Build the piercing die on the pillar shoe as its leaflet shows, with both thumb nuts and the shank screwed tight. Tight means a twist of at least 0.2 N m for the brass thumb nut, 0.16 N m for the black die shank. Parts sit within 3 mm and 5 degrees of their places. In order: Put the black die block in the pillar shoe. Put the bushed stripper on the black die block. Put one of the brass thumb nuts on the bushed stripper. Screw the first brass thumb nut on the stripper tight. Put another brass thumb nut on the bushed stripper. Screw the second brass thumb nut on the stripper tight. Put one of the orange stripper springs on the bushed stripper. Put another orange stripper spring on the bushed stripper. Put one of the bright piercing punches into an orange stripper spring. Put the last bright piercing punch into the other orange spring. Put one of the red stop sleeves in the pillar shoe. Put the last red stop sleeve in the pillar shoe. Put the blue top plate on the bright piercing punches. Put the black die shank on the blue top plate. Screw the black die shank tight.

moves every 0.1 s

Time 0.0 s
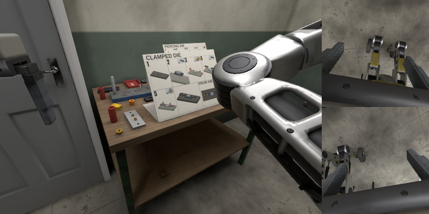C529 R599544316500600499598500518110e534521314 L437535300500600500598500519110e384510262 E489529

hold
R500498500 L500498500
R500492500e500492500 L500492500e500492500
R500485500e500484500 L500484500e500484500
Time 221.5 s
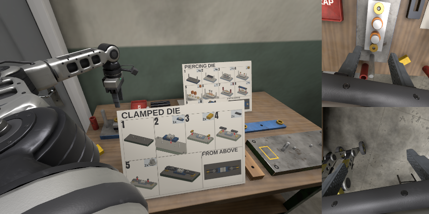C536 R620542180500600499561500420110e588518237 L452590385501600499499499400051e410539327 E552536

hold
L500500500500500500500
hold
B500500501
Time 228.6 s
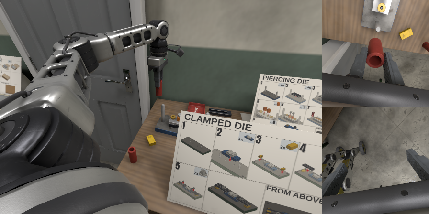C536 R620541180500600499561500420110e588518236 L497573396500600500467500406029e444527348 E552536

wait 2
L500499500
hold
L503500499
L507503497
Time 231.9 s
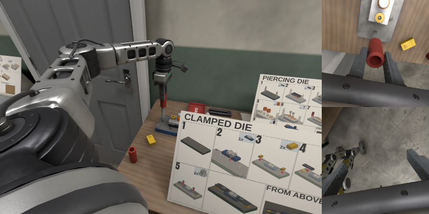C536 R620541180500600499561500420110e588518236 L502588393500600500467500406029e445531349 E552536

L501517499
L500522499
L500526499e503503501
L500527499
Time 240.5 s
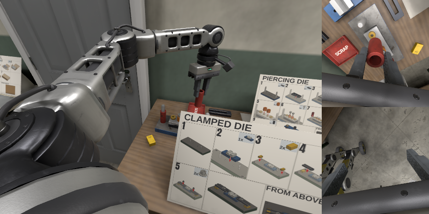C536 R620542180500600499561500420110e588518236 L541574378499600499410499456029e475523350 E552536

L525492515e535498493
L515496510e524499495
L506499506e511500497
Le503500499
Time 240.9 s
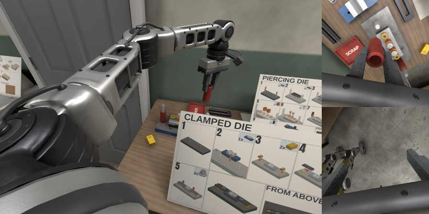C536 R620542180500600499561500420110e588518236 L549572382499600500410499456029e487522347 E552536

hold
hold
L500501497
L502503493
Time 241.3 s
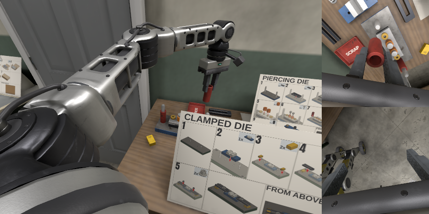C536 R620541180500600499561500420110e588518236 L549572382499600500410499456029e486522347 E552536

L505509487
L507515484
L505520488499500499500
L503520494
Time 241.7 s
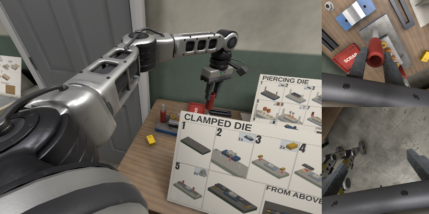C536 R620542180500600499561500420110e588518236 L551578377500600500410500456029e485525348 E552536

L501516498500500500500
L500511499
hold
hold
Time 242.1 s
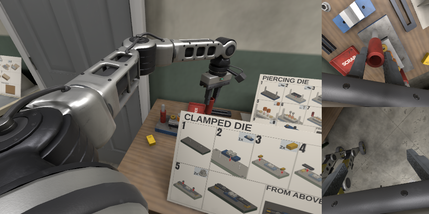C536 R620541180500600499561500420110e588518236 L551584376500600500410500456029e485527349 E552536

hold
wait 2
L501500500
L501501500
L501503500
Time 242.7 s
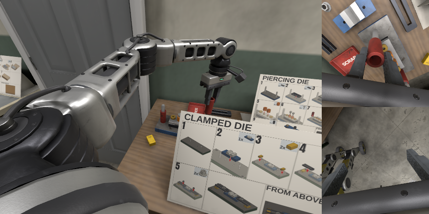C536 R620542180500600499561500420110e588518236 L551584376500600500410500456029e485527348 E552536

L500505500
L500505499
L499504499
L499502500
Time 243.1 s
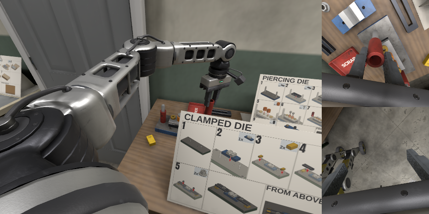C536 R620542180500600499561500420110e588518236 L551587376500600500410500456029e485528349 E552536

hold
hold
L500504500
L500509500
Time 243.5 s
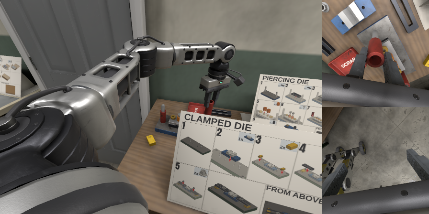C536 R620542180500600499561500420110e588518236 L551588376500600500410500456029e485529349 E552536

L500517500e501504500
L500523499e501506500
L499526499e502510501
L499526500e501512500
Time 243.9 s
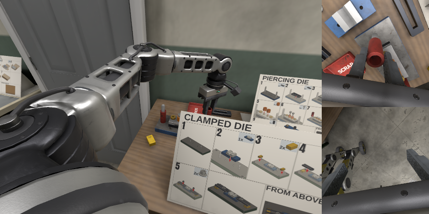C536 R620542180500600499560500420110e588519236 L551599376500600500410500456029e485533349 E552536

L499526501e503511500
L499527501
L499523502
L499519502
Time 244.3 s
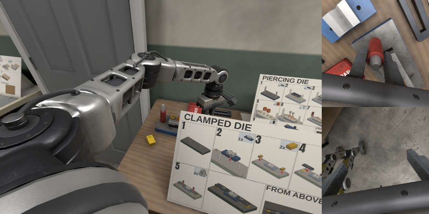C536 R620542180500600499561500420110e588518236 L551609376500600499410500456029e487537348 E552536

L499513502
L499508502
L499503502
hold
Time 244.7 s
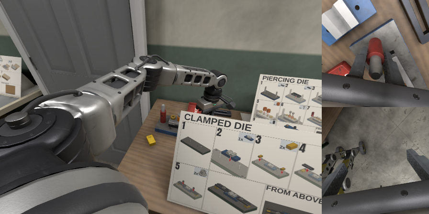C536 R620542180500600499561500420110e588518237 L552612376500600500410500456029e488539348 E552536

hold
L500499500
hold
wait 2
L500500501500500500515
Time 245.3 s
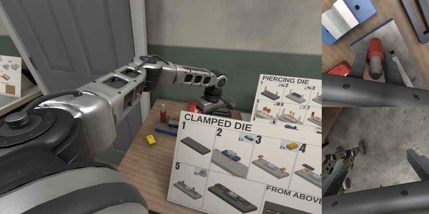C536 R620542180500600499561500420110e588518236 L552612376500600500410500456029e488539348 E552536

L499501501
hold
hold
hold
L500500501
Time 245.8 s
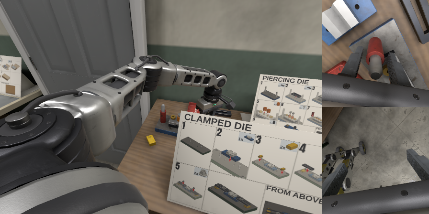C536 R620542180500600499561500420110e588518236 L551612376500600500410500456044e488539348 E552536

hold
L501499500
hold
hold
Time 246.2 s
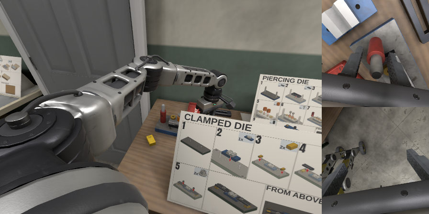C536 R620542180500600499561500420110e588518236 L552612377500600500410500456044e488539348 E552536

hold
L500495500
L500487500
L498474499500498500500
L497463499500494500500
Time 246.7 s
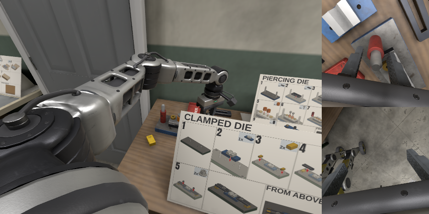C536 R620542180500600499561500420110e588518236 L551606376500600500411500455044e486537348 E552536

L498454499500489500500
L499448500500484500500e495475500
L500447500500482500500e500474499
L500449499499482501534e503477497
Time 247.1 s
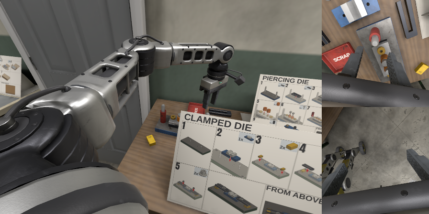C536 R620542180500600499561500420110e588518236 L551585376500600500422500437044e484527349 E552536

L499449499499482501500e503479496
L498448501500483500500e504478496
L499452501500484500500e504480494
L500459500500486500500e507482494
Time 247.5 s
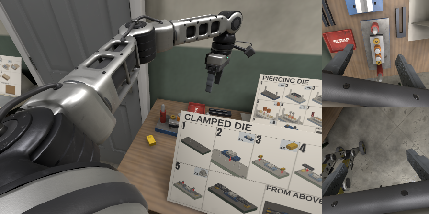C536 R620542180500600499561500420110e588518237 L550563376500600500441500419078e485518347 E552536

L502472500500491500500
L502484501500495500500
L501493500500497501500
hold
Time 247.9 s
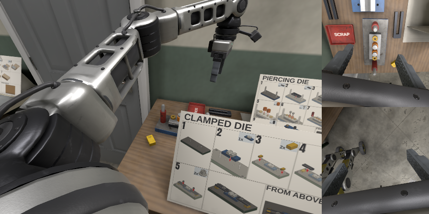C536 R620541180500600499561500420110e588518236 L551555376500600500449499414078e488514345 E552536

L500500500500500500500
hold
hold
B500500495
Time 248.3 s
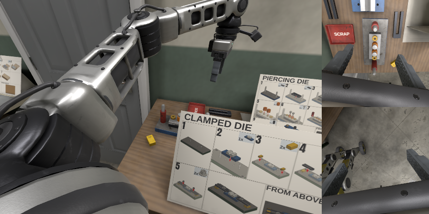C536 R620541180500600499561500420110e588518236 L551555376500600500449499414078e488514345 E552536

B500500486
B500500475
R500500499 L502500499 B500500465
B500500455
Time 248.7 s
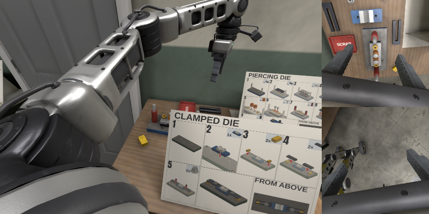C536 R620541180500600499561500420110e588518238 L551555376500600499449499414078e486514345 E552536

R500500499 B500500447
B500500439
R500500499 L501500500 B500500433
B500500428
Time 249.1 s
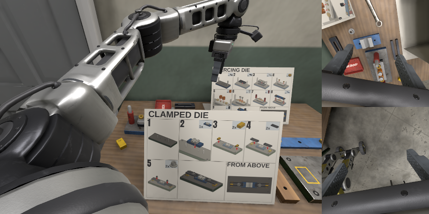C536 R620541180500600499561500420110e588518239 L551555376500600499449499414078e485514345 E552536

R500500499 L501500499 B500500424
B500500420
B500500419
B500500419
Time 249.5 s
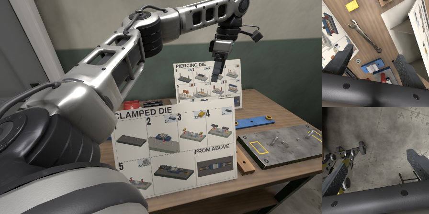C536 R620541180500600499561500420110e588518239 L551555376500600499449499414078e485514345 E552536

B500500420
B500500423
B500500427
B500500432
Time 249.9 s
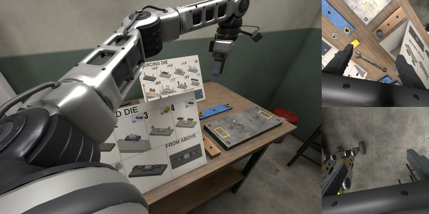C536 R620541180500600500561500420110e588518239 L551555376499600500449499414078e485514345 E552536

B500500439
B500500446
L499500501 B500500455
R500500501 B500500464
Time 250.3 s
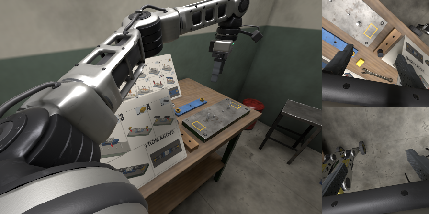C536 R620541180500600500561500420110e588518238 L551555376499600500449499414078e487514345 E552536

B500500474
L499500501 B500500484
R500500502 L498500501 B501500493
B507500499
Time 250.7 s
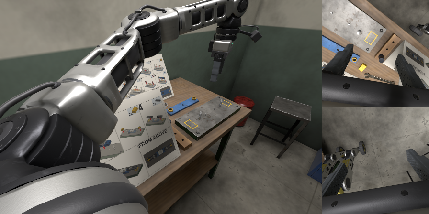C536 R620541180500600499561500420110e588518236 L551555376500600500449500414078e488514345 E552536

R500500501 B517500501
B529500501
B541500500
B550500500
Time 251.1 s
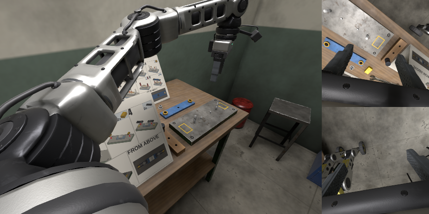C536 R620541180500600499560500420110e586518235 L551555376500600500449500414078e486514344 E552536

B557500500
B562500501
B565500501
B566500501
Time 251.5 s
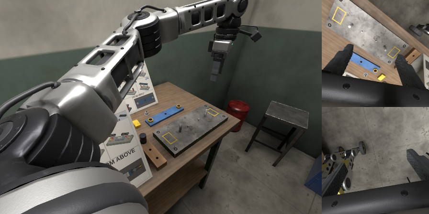C536 R620541180500600499561500420110e585518234 L551555376500600500449500414078e485514343 E552536

B565500500
B562500500
B556500501
B548500501
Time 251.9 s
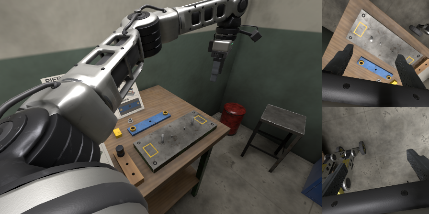C536 R620542180500600499561500420110e586518235 L551555376500600499449499414078e486514343 E552536

B538500501
B528500500
B517500500
hold
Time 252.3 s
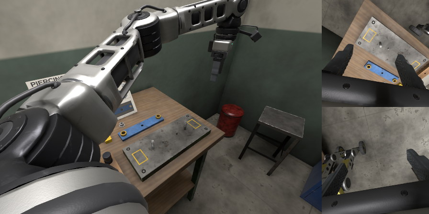C536 R620542180500600499561500420110e587518236 L551555376499600499449499414078e487514345 E552536

hold
hold
hold
hold
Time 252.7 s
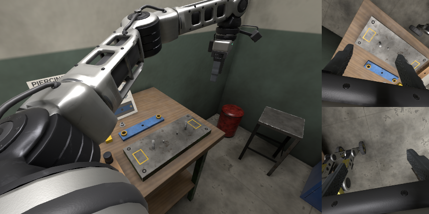C536 R620541180500600499560500420110e588518236 L551555376500600500449499414078e488514345 E552536

hold
hold
L495503500500498500500
L490507501500496500500
